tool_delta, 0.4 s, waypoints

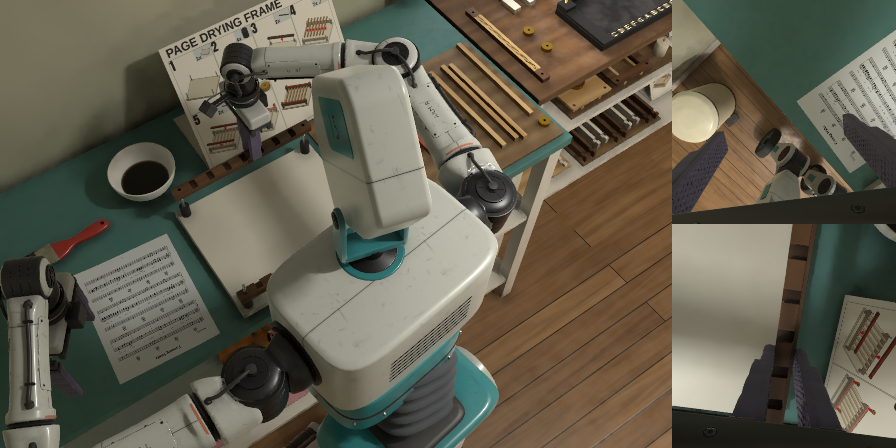R -205 1320 1056, 0 100 0, -56 0 83, 21. L -458 1224 542, 0 100 0, -2 0 100, 128. Base. Camera 1438, -1 84 55, 100 2 0

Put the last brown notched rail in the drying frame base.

R500500538500500501490 L500501501 B500500500
